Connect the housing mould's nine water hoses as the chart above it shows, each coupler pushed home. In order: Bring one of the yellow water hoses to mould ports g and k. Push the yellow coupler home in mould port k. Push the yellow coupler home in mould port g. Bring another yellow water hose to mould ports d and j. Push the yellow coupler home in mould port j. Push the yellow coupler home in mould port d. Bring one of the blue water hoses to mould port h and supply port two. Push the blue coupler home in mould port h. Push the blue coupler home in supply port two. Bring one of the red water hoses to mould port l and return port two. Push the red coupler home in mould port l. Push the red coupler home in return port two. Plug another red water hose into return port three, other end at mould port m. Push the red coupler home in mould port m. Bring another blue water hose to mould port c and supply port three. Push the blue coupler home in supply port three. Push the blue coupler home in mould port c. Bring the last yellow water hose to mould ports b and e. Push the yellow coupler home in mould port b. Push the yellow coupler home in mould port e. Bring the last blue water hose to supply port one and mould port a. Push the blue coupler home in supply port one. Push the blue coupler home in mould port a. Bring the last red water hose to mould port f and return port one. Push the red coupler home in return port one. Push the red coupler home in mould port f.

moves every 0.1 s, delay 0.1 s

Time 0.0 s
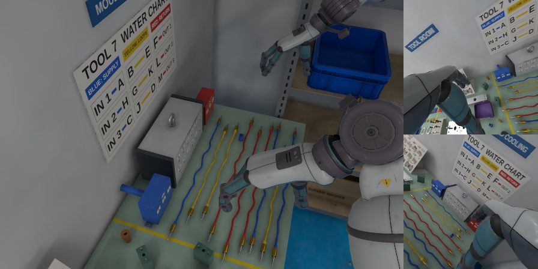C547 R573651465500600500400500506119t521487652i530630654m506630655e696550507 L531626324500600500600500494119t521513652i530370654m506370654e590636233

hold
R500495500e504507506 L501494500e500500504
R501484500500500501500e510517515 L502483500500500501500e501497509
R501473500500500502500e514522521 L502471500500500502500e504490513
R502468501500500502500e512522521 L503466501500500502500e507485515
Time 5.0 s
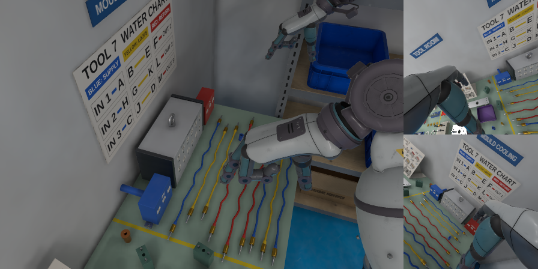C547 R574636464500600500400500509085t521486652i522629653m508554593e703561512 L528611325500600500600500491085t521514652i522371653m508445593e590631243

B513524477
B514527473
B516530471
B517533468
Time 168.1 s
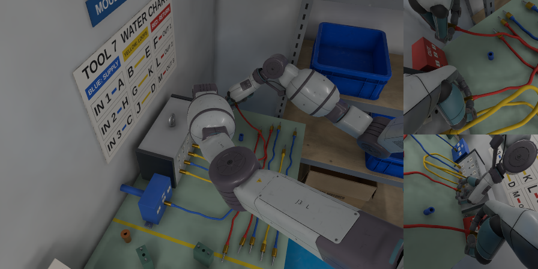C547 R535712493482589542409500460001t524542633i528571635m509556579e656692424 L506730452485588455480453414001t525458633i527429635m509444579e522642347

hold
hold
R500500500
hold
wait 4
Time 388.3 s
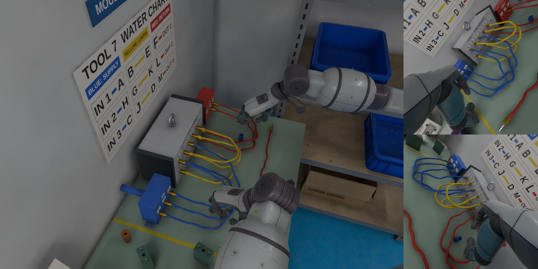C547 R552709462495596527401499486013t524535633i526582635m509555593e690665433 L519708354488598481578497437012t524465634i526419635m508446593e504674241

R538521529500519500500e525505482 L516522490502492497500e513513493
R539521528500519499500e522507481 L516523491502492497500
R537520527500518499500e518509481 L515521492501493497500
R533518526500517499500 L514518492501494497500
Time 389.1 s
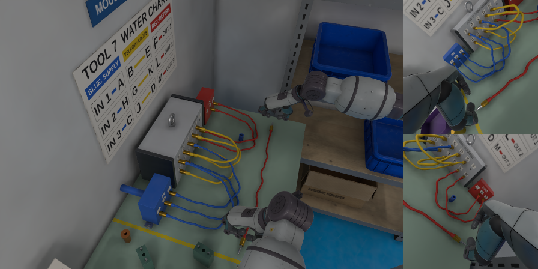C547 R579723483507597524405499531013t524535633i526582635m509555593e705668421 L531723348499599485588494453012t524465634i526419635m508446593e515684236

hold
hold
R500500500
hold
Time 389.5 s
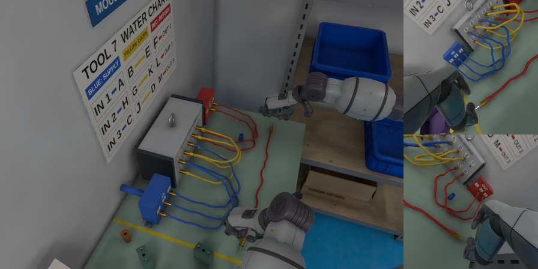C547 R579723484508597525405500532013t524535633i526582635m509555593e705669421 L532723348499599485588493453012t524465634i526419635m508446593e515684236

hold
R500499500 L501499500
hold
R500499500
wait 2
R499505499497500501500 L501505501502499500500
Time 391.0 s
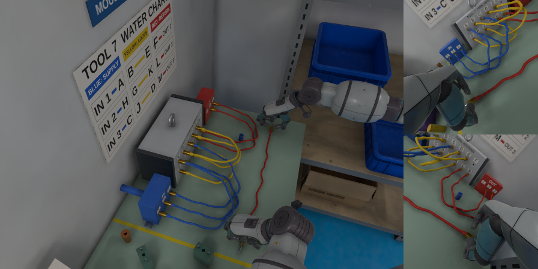C547 R577737481501600504404500529013t524535633i526582635m509555593e702670422 L534736351499600497591500458012t524465634i526419635m508446593e521688232

R499512500497500501500 L501513500503500499500
R500508500 L500508500
R500503500
hold
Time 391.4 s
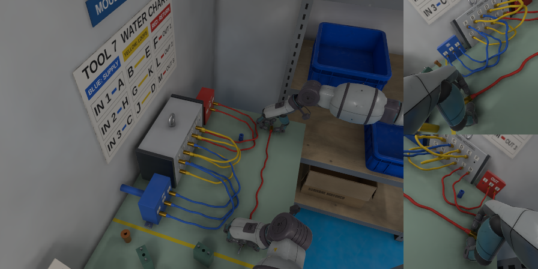C547 R577740481500600500404500529012t524535633i526581635m509555593e701672421 L534740351500600500591500458012t524465634i526419635m508446593e523688230

Rt500501500i500499501 L500501500t500499499i500501500
Rt500504500i500496501 Lt500496499i500505500
Lt500496500
Rt500504500i500496501
Ri500496501 Lt500498500i500504500
Ri500496501 Li500504501
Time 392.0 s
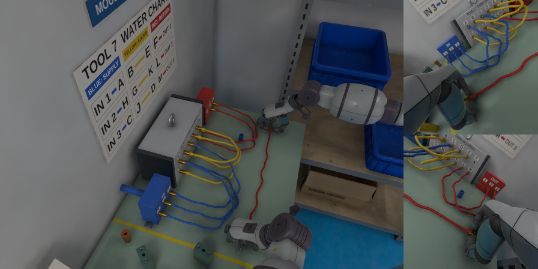C547 R577740481500600500404500529007t524539633i526577635m509555593e701672421 L534740351500600500591500458006t524461633i526423635m508446593e523688229

Rt500502500i501496501 Lt500498500i500504501
Rt500503500i501496501 Lt500497500i500499501
Rt500500499i500499500 Lt500500499i500501499
Rt500502498i500499499m500500499 Lt501498498i501503498m500500497
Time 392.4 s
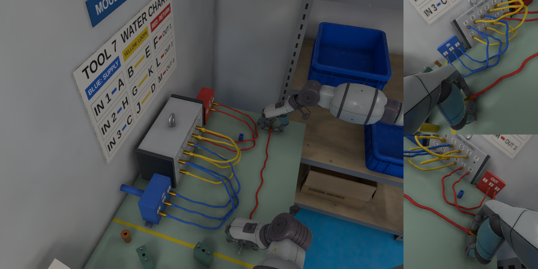C547 R577740481499600500404499529003t524540634i527573635m509555593e701672421 L534740351500600500591500458003t524459634i527426635m508446593e523688229

Rt500504497i500497498m500499496 Lt501497498i501505498m500501496
Rt501505498i501496498
Ri501495499m500500496 Lt500495499i500504499m501500496
Rm500500496 Lm501500496
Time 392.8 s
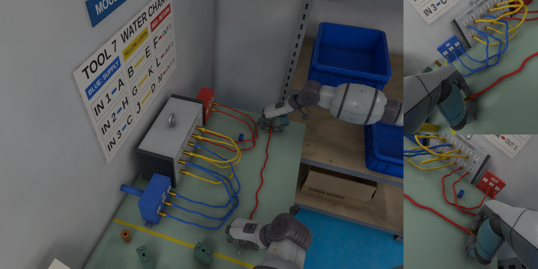C547 R577741481500600500404500529002t524541632i527573634m509554590e701672421 L534740351500600500591500458002t525459632i527427634m508447589e523688229

Rm500500496 Li500504499m500500496
Rt500505499m500500496 Lt501495498i501505498m500500496
Rm500500496 Lm500500496
hold
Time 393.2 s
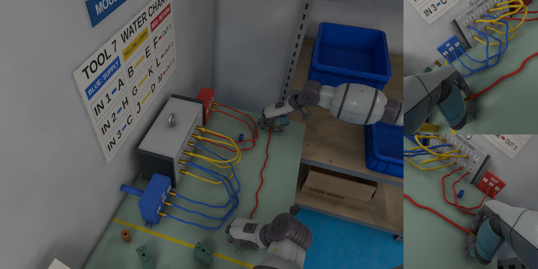C547 R577740481500600500404500529001t524541633i527572634m509554585e701672421 L534740351500600500591500458001t524458633i527427635m509446584e523688229

R501501500t501505498m500500496 Lm500499497
L500501499
R500502500
Ri500495498m500502498 L500501500m500499498
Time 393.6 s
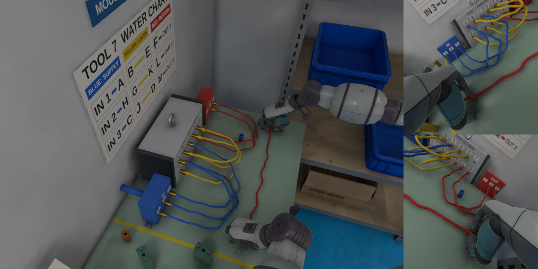C547 R577740481500600500404500529001t524542633i527573635m509554580e701672421 L534740351500600500591500458002t524458633i527427635m509445580e523688229

hold
hold
R501502501
L500500500
R501501501
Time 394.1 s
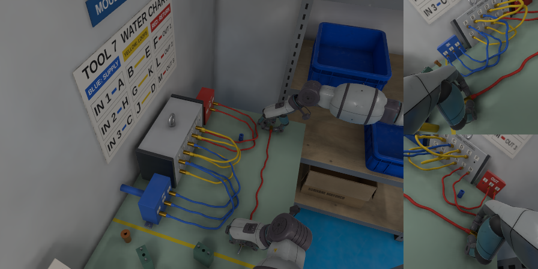C547 R577741481500600500404500529002t524541633i527572634m509556578e701672421 L534740351500600500591500458002t524458633i527428635m509444578e523688229

R501499500 L500498500
R501497500 L500496500
R500493500 L500493500
R500489500 L500491500
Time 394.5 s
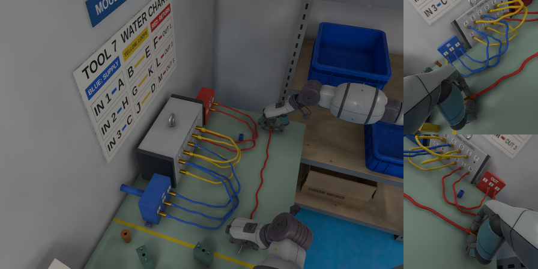C547 R577740481500600500404500529002t524541633i527572635m509556578e701671421 L534739351500600500591500458002t524458633i527427635m509444578e523688229

R500487500 L499488500
R501488500 L500487500
R501492500 L500491500
hold
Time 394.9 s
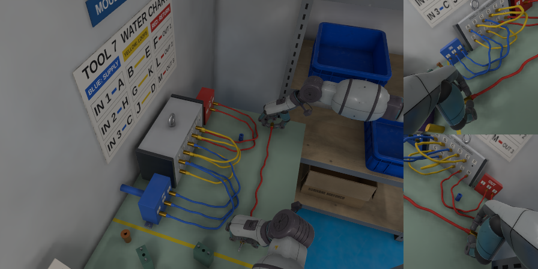C547 R577735481500600500404500529002t524541633i527572635m509556578e702669422 L534735351500600500591501458002t525458633i527427635m509444578e522688230

hold
hold
hold
R499490499t501506497i501494497m500499501 L500489501499501499500t501493498i501507498m500500501e493496505
R499478497501500499500t502511495i502489495m500499502 L501478502497502498500t501489496i502511495m500500502e489494510
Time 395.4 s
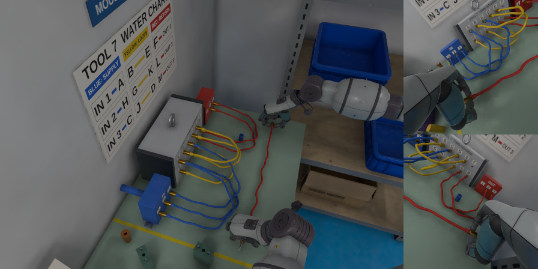C547 R578734480500600500404500529002t524541633i527572635m509556578e703669422 L534734351500600500591500458002t525458633i527427635m509444578e522688230

R498468497503500499500t502514494i502487494m500500501 L501467505496503498500t501486494i502513493m500500501e487493517
R497467496503499499500 L503465506495504498500e488495521
R496466496503497499500t502514494i502487494m500500499 L502464510495505499500t502486494i503514493m500500499e487494525
R494465495503495499500 L500465515495506499500e487493528
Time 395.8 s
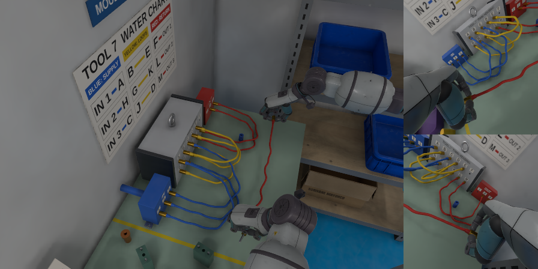C547 R577722479501600504404500528001t524542633i527572635m509556579e705665425 L535721353502600495589496454001t524457633i527428635m509444580e517685235

R489464492504492499500i503487493 L497464523496508500500e485491535
R484467488504488498500 L495464531497511501500e483488540
R480470487504484498500 L493467537498513503500e482486542
R477470488504482498500 L491470541499513504500e483483541
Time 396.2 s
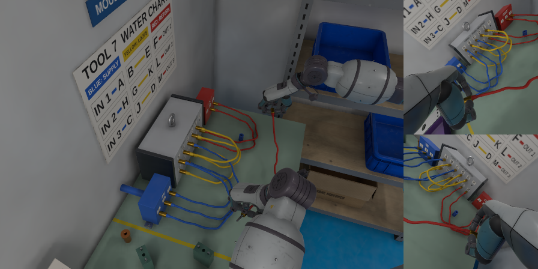C547 R571706475502599511401501512001t524542633i529571635m509555579e703657432 L533705365499599489581495442000t523457633i528429635m509444579e509680253

R476473489504480498500 L491474540499513504500
R475473489504480499500 L491473539499514504500
R475474491503480499500 L492474540500514504500
R474476492503481499500 L495476542500513504500
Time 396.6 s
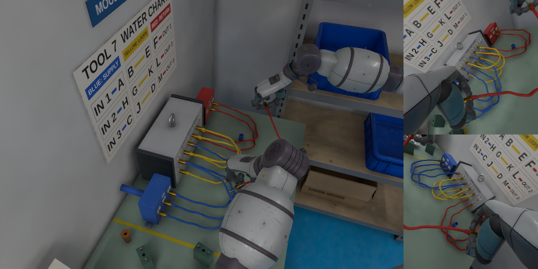C547 R562697471501598518401503488001t523542633i529571635m509555579e697653438 L529696379492599488570497429000t523457633i529429635m509444579e504675265

R473482495503481498500 L496481544499511504500
R473489497503480498500 L495485546499509504500e495481540
R473498500503480498500 L495490547498508505500t504486493
R474503504503481498500 L494492548498506506500
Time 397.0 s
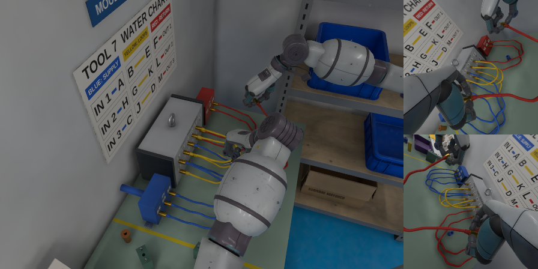C547 R551691469498597522408507461001t523542633i529571635m509555579e684652444 L527689397484598487559499419000t523457633i529429635m509444579e501667280

R474507506502481498500 L495497548498505506500
R474508508502481498500t504514494 L494501548497504506500
R473510509503481498500 L495504549497504506500e509484541
R473514509503481498500 L496505549497504506500e510483540
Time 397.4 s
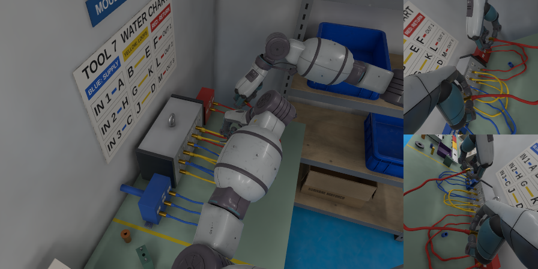C547 R541693472494597525422511438000t523543633i529571635m509555579e669656446 L524687416475595483553499415000t523457633i529429635m509444579e503661298

R473522513502481497500 L495507547498504506500t505486494
R474532516501481496500 L495512544498504506500
R476541519501483496500 L495517537498503506500
R479546520500486496500 L496520529499502505500e513495522
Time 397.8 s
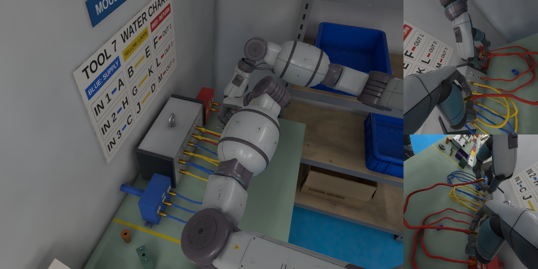C547 R528706479491596525444516418000t524543633i529571635m509555579e646659446 L521692436465591480548499413000t524457633i529429635m509444579e510654318

R481547520500489495500 L497521522500501504500e507491517
R482545519500492493500 L496519518500501503500e502485514
R484538515501495492500 L497516513500501502500e501486512
R487531511502498491500 L497513510e500489509
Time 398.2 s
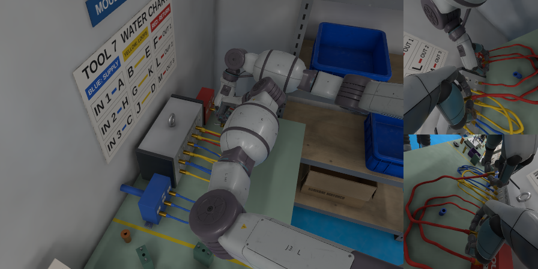C547 R522722485495597522456518412000t524543633i529571635m509555579e630659444 L520698444461589478547499412000t524457633i529429635m509444579e512650323

R491524508503500492500t505514494 L500510506e500492506
R493518505502501493500 L500507504e499492504
R497509503502501495500 L500503502501500500500e498495502
R499504501 L500502500
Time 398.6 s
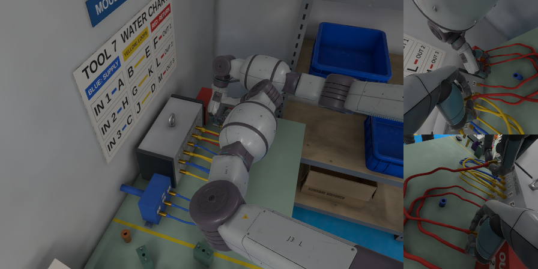C547 R518731488504597524459524412000t525543633i529571635m509555579e615657441 L519702446460589479547500412000t524457633i529429635m509444579e512646326

R501502500
hold
hold
hold
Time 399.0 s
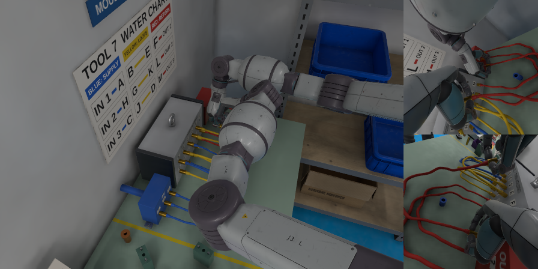C547 R518732489506597525459525412001t525543633i529571635m509555579e613657441 L519702446460589479547500412000t524457633i529429635m509444579e511646326

hold
L500501500
L500503500
hold
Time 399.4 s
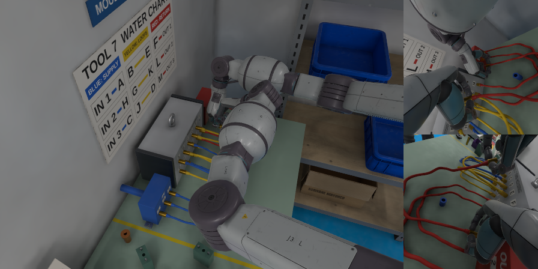C547 R519732489506597525459525412001t525543633i529571635m509555579e613657441 L519703446460589479547500412000t524457633i529429635m509444579e511646326

hold
hold
hold
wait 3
Lt505486494i501514492
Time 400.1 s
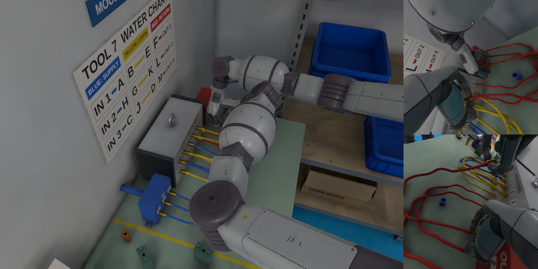C547 R519732489506597525459525412001t525543633i529571635m509555579e613657441 L519703446460589479547500412000t524457633i529429635m509444579e512646326

hold
hold
hold
hold
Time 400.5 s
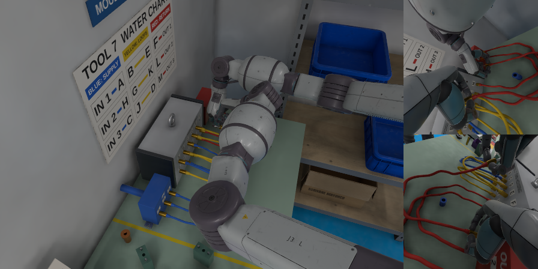C547 R519732489506597525459525412001t525543633i529571635m509555579e613657441 L519703446460589479547500412001t526458633i527429635m509444579e512646326

hold
hold
hold
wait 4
Rt504513494i501486492
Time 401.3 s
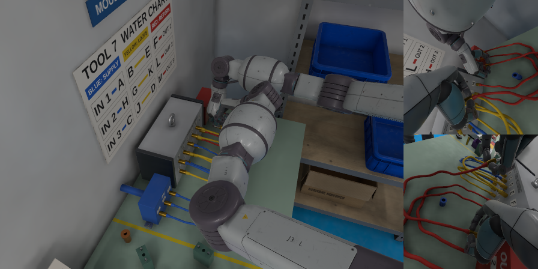C547 R519732489506597525459525412000t525543633i529571635m509555579e613657441 L519703446460589479547500412001t526458633i527429635m509444579e512646326

hold
hold
hold
hold
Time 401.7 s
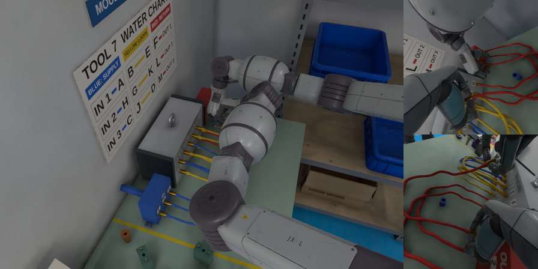C547 R519732489506597525459525412001t526542633i527571635m509555579e613657441 L519703446460589479547500412001t526458633i527429635m509444579e512646326

hold
hold
Lt502486494i503513492
hold
hold
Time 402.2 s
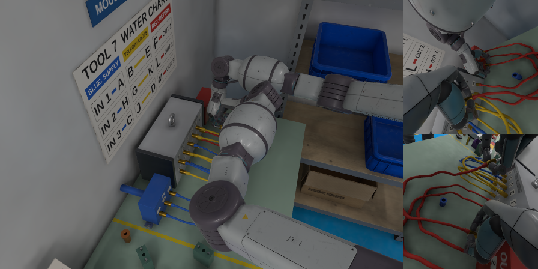C547 R519732489506597525459525412001t527542633i527571635m509555579e613657441 L519703446460589479547500412001t526458633i527429635m509444579e512646326

hold
hold
hold
hold
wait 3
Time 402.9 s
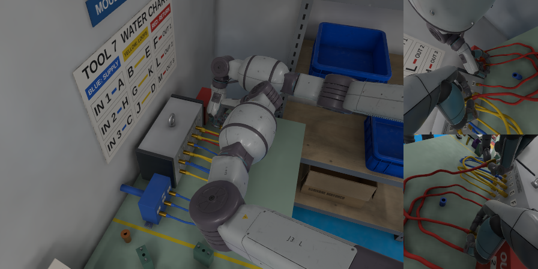C547 R519732489506597525459525412001t527542633i527571635m509555579e613657441 L519703446460589479547500412000t526457633i528429635m509444579e512646326

hold
hold
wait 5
Rt501513494i503487492
hold
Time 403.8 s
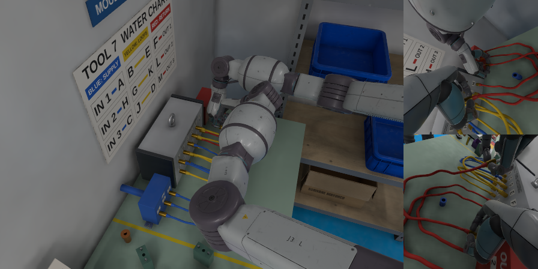C547 R519732489506597525459525412001t527542633i527571635m509555579e613657441 L519703446460589479547500412000t526457633i528429635m509444579e512646326

hold
hold
hold
hold
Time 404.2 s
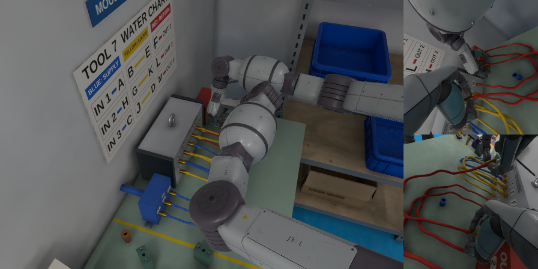C547 R519732489506597525459525412001t526542633i529571635m509555579e613657441 L519703446460589479547500412000t526457633i528429635m509444579e512646326

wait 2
R499499501499500501500
R497499502497500501500
R497498502497500501500
R497497502497500501500
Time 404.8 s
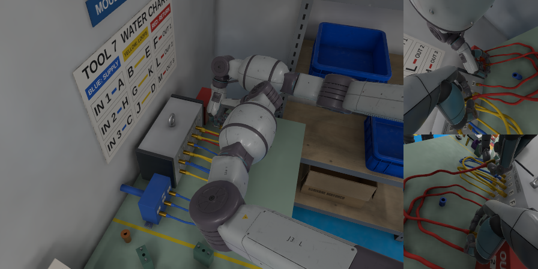C547 R518732489505597523459523412001t526542633i529571635m509555579e612656441 L519703446460589479547500412000t526457633i528429635m509444579e512646326

hold
R499499501
hold
hold
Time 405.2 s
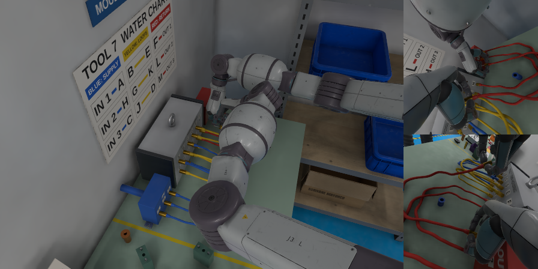C547 R517731489504598521459521411001t526542633i529571635m509555579e610655440 L519703446460589479547500412000t526457633i528429635m509444579e512646326

hold
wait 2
R500501500
hold
hold
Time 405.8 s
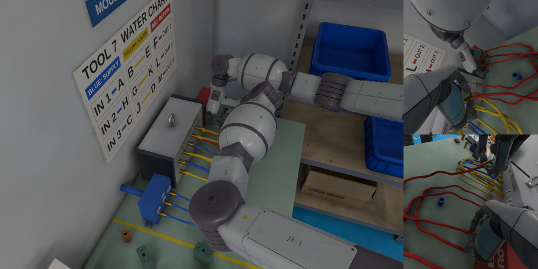C547 R517731489504598521459521411001t526542633i529571635m509555579e610655440 L519703446460589479547500412000t526457633i528429635m509444579e512646326

hold
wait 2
R500499501
R499497501
R498498501
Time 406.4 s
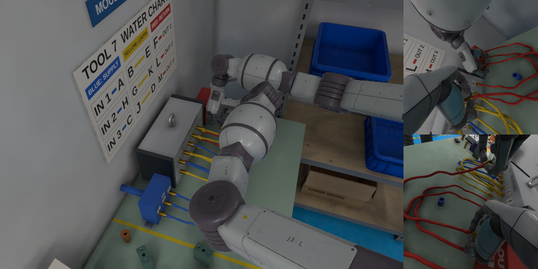C547 R517731490504598521459521411001t526542633i529571635m509555579e610655440 L519703446460589479547500412000t526457633i528429635m509444579e512646326

R498499501
R497500501
R496499501
R495499501
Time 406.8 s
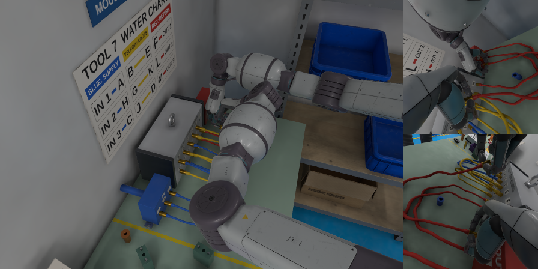C547 R516731490504598521459521411000t526542633i529571635m509555579e609655440 L519703446460589479547500412000t526457633i528429635m509444579e512646326

R496500501
hold
R499499500
R500499500
